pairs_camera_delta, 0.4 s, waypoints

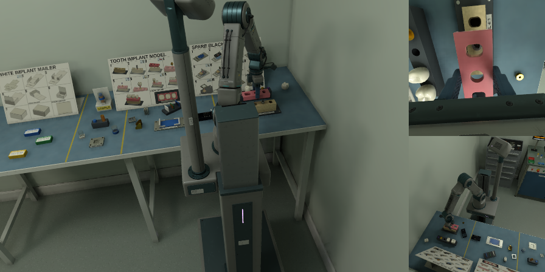R 271 -224 1681, 9 77 63, 11 62 -77, 50. Base. Camera 1032, -10 -77 -63

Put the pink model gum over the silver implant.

position x=+40 y=+24 z=+21 rotation rx=+0.1 ry=+0.0 rz=-0.6 grip=-9 | base forward=+0 left=+0 turn_left=+0.0
